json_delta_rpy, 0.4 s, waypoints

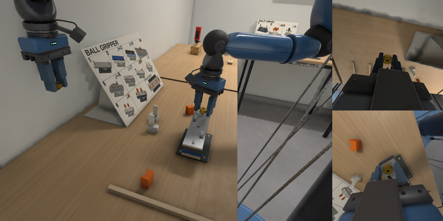R 317 -119 95, 0 0 -100, -92 40 0, 39. L 696 109 209, 0 0 -100, -2 -100 0, 25. Base. Camera 292 459 426, 23 -82 -52, -95 -30 6

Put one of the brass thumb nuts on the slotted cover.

{"right": {"position": {"x": -0.4, "y": -0.8, "z": 0.7}, "rotation": {"roll": 0.4, "pitch": 0.3, "yaw": 49.9}}, "left": {"position": {"x": 0.1, "y": 0.0, "z": 0.0}, "grip": 0.20}}
